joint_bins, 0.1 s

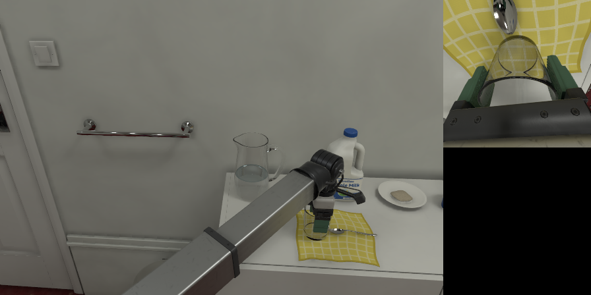R joints 42 97 247 256 0 -97 -132, 710 -693 58, 0 0 -100, -100 1 0, 78. Camera -112 -496 759, 86 9 -50, 9 -100 -2

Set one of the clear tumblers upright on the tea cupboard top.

128 129 128 128 128 127 128 183
